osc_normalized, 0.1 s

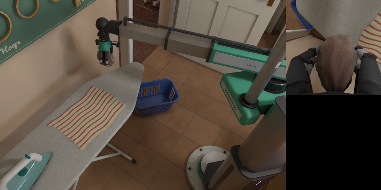R 493 788 1026, 0 0 -100, -93 36 0, 74, tips 18 -42 148, 18 48 149, -18 40 149, -18 -56 149. Camera -599 818 2054, 60 -15 -79, -20 -98 3

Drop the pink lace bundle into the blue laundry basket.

[0.094, -0.072, 0.000, -0.003, -0.001, -0.064, 0.07, 0.000, 0.000, 0.000, 0.000, 0.000, 0.000, 0.000, 0.000, 0.000, 0.000, 0.000, 0.000]
